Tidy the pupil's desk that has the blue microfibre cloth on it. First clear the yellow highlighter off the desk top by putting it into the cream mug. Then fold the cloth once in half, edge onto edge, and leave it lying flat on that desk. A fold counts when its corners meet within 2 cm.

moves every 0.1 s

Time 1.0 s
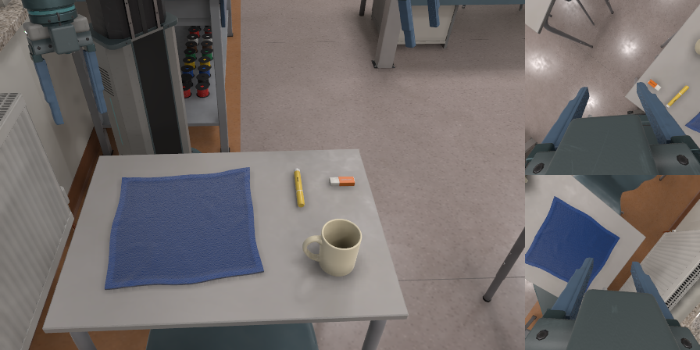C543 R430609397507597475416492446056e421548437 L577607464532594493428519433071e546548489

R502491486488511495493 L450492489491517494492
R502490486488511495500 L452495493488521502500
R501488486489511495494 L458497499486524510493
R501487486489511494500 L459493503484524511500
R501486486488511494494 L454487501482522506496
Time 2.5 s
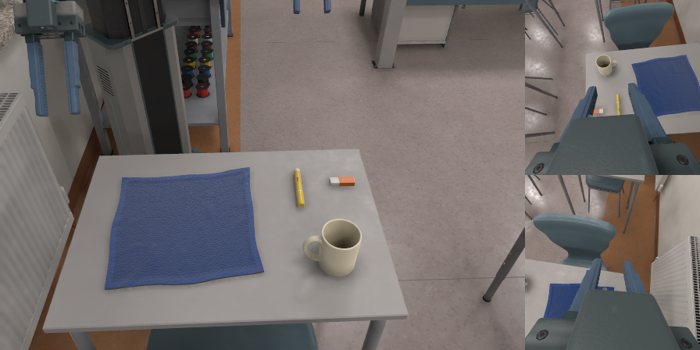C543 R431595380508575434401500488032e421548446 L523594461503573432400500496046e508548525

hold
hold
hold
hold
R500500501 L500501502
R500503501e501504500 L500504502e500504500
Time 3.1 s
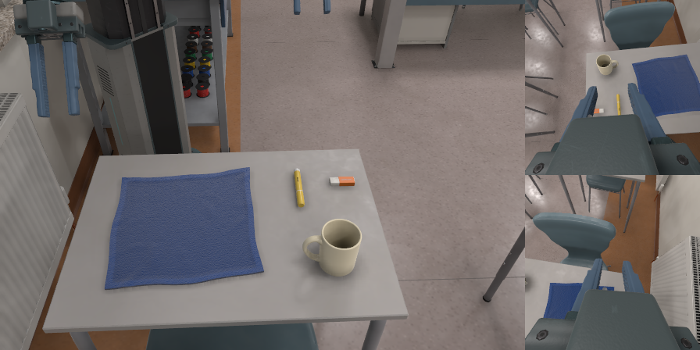C543 R431595380509575435401500487029e421548446 L523594461503573432400500495045e508548525

R500507501e501509500 L500507501e500509500
R500511501e500512501 L500511501e500512500
R500514501e500516501 L499514501e500516500
R499517502e500519501 L499518501e500519500
R499520502e500521500 L500521501e501521499
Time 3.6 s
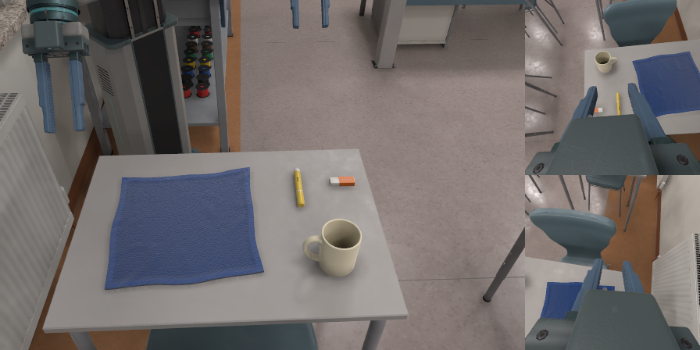C543 R431604381509575435401500487029e421555446 L523602461503573432400500495045e508555525

R500523501e501522498 L500523501e501522499
R500526501e501522496 L500526501e501522497
R500526501e501522497 L500526501e501522497
R500525501e501522498 L500525501e501522498
R500524501498500500500e501522499 L500524501e500522499
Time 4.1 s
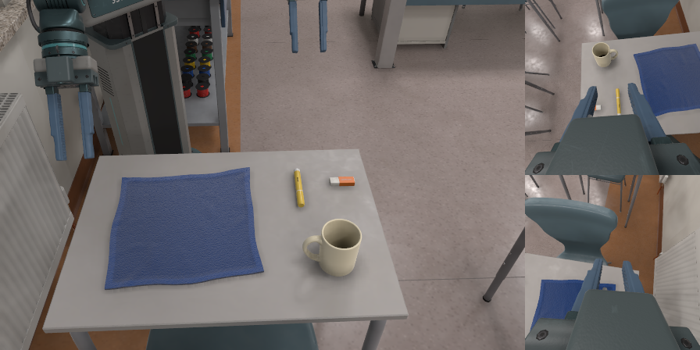C543 R431617380508576436401500487029e421568445 L523616461503574433400500495045e508568524

R500525501e501522499 L500525501e500522499
R500524501e500522499 L500524501e500522499
R499524501e500522500 L499524501e500522500
R499525501e500522499 L499525501e500522499
R500525501e500522499 L500525501e501522499
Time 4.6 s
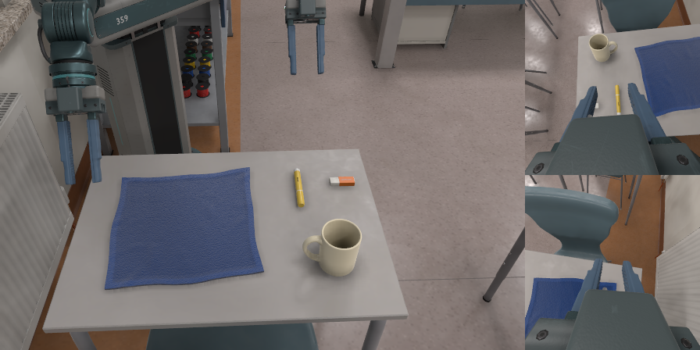C543 R431628380508576436401500487029e421580445 L523627461503575433400500495045e508580524

R500526501e501522499 L500525501e501522499
R500524502e500522500 L500524501e501522500
R500523501e500522500 L500524501e500522500
R500524501e500522499 L500524502e501522500
R500525501e500522499 L500525501e500522500
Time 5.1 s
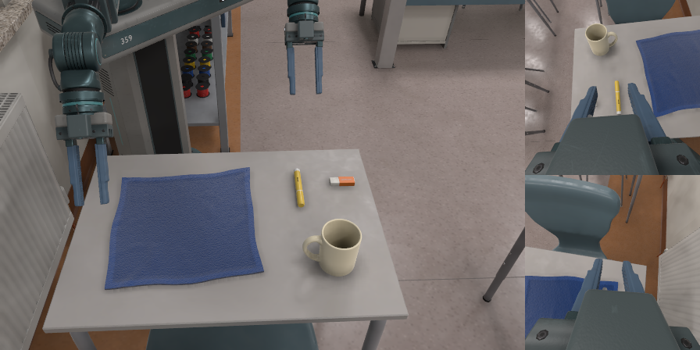C543 R431642380508576436401500487029e421593445 L523641461503575433400500495045e508593524

R500526501e500522499 L500525501e501522499
R500524501e500522500 L500524501e500522500
R500524501e500522500 L500524501e500522500
R499524501e500522500 L500524501e500522500
R499524501e500522499 L500524501e500522500
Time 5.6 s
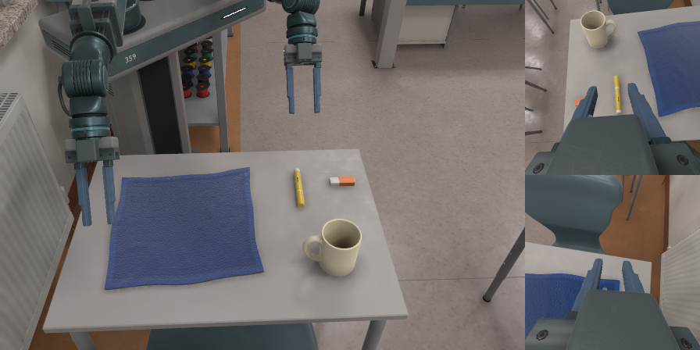C543 R431653380508576436401500487029e421605445 L523652461503575433400500495045e508605524

R500524501e500522500 L499524501e500522500
R500525501e501522499 L499525501e500522499
R500525501e501522499 L500525501e501522499
R500524501e500522500 L500524501e501522500
R500524501e500522500 L500524501e501522500
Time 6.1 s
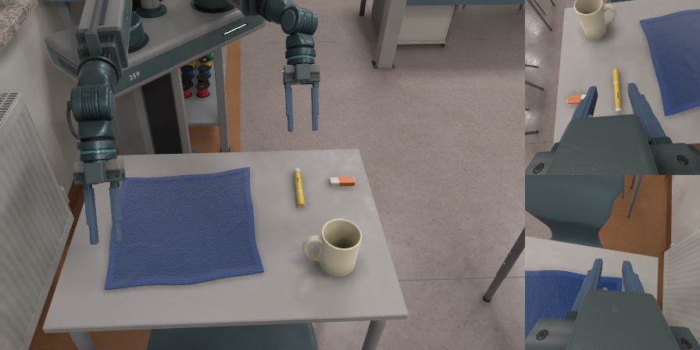C543 R431667380508576436401500487029e421618445 L523666461503575433400500495045e508618524

R500524501e500522499 L500524501e500522500
R500525501e500522499 L500525501e501522499
R500524501e500522499 L500524501e500522500
R499525501e500522499 L500525501e500522499
R499525501e500522499 L500524501e500522499
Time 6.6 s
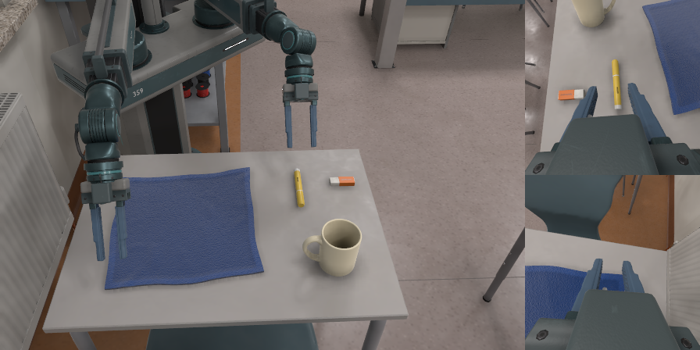C543 R431678381508576436401500487029e421630445 L523677461503575433400500495045e508630524

R500524501e500522499 L500524501e500522500
R500522501e501522501 L500522501e500522500
R500519501e500522502 L500520501e500522502
R500516501e500520502 L500516501e500520502
R500511501e500514501 L500511501e500514501
